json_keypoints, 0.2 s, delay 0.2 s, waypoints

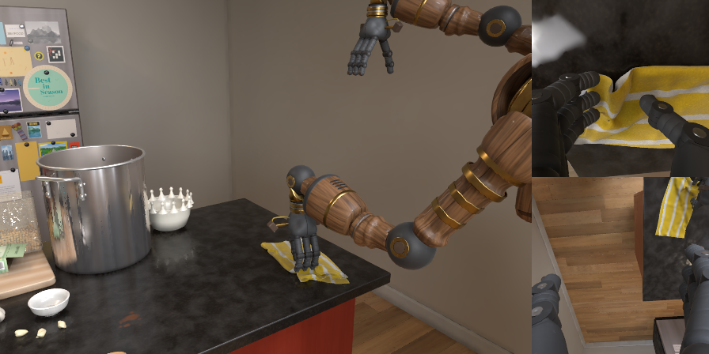R 668 15 1460, 0 0 -100, 0 100 0, 126, tips 0 -75 145, 23 74 147, 0 74 147, -23 74 147. L 590 346 957, -2 0 -100, 96 -28 -2, 42, tips 0 30 145, 23 -30 146, 0 -29 147, -23 -30 147. Camera -248 1031 1514, 79 -54 -28, -56 -83 0
{"right": {"points": [668.5, 14.8, 1580.0, 668.3, -58.2, 1460.0, 668.3, 87.9, 1460.0], "thumb": [0.0, -75.3, 145.1], "index": [23.0, 73.6, 146.7], "middle": [0.0, 73.6, 146.7], "ring": [-23.0, 73.6, 146.7]}, "left": {"points": [591.8, 346.0, 1077.1, 619.2, 337.5, 956.5, 559.9, 354.6, 957.7], "thumb": [0.0, 30.0, 144.7], "index": [23.0, -29.7, 146.1], "middle": [0.0, -29.4, 146.6], "ring": [-23.0, -29.7, 146.7]}}

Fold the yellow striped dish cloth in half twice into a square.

{"right": {"points": [666.5, 15.3, 1580.9, 666.4, -57.8, 1460.9, 666.4, 88.3, 1460.9]}, "left": {"points": [590.8, 349.6, 1053.8, 618.8, 341.3, 933.2, 558.2, 358.7, 934.5], "thumb": [0.0, 31.0, 145.3], "index": [23.0, -29.0, 146.1], "middle": [0.0, -29.5, 146.6], "ring": [-23.0, -30.0, 146.7]}}
